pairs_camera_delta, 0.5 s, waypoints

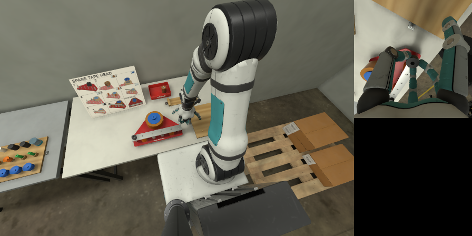R 56 9 864, 1 48 88, -24 85 -46, 26, tips 0 -20 146, 89 -29 145, 12 16 146, -13 18 146, -89 -29 145. Base. Head -15 61. Camera 1776, 0 -49 -87

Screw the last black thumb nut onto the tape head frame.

position x=-44 y=+28 z=-14 rotation rx=-0.4 ry=-13.5 rz=-23.8 grip=-15 thumb thumb_x=+0 thumb_y=+19 thumb_z=-12 index index_x=+0 index_y=+0 index_z=+0 middle middle_x=-11 middle_y=-15 middle_z=-10 ring ring_x=+10 ring_y=-15 ring_z=-9 little little_x=+1 little_y=+0 little_z=+0 | base forward=+0 left=+0 turn_left=+0.0
